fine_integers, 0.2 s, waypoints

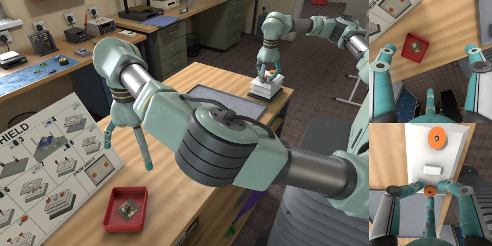R 460 -387 106, -1 0 -100, -86 51 0, 34, tips 0 -25 146, 22 13 146, -22 13 147. L 579 327 221, 0 0 -100, 0 -100 0, 142, tips 0 82 147, 71 -41 147, -71 -41 147. Base. Camera 208 635 655, 45 -64 -62, -84 -54 -5
46045,-38703,10600,15513,-27263,-33,3421,0,-2464,14613,2181,1265,14643,-2192,1294,14666,57853,32745,22084,-31400,-1,30,14210,0,8199,14658,7109,-4104,14653,-7108,-4104,14653,0,0,0

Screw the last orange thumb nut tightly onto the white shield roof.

45982,-38704,10552,23032,-21372,71,3408,0,-2391,14609,2188,1277,14638,-2170,1339,14599,57852,32764,22084,-31414,0,31,14210,0,8202,14656,7109,-4105,14653,-7109,-4104,14653,2,-1,-3
